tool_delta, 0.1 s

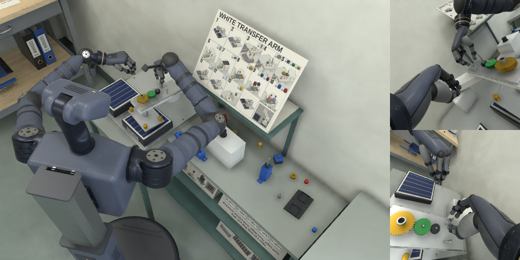R -178 1113 1192, -7 100 2, -35 -5 94, 22, tips 15 28 124, 24 65 126, 6 64 125, -10 41 58, -22 41 53. L -314 1115 1247, 51 86 9, -85 52 -14, 0, tips 15 -41 124, 23 -50 125, 7 -50 125, -10 -41 61, -22 -40 55. Base. Camera 2101, -1 78 62, 100 2 0

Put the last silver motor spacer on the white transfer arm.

R496471467500499501501t500499500i500501500m500500500r500499505l501498505 L500500500t500496499i499502499m500502499r500500501l500500500 B500500500
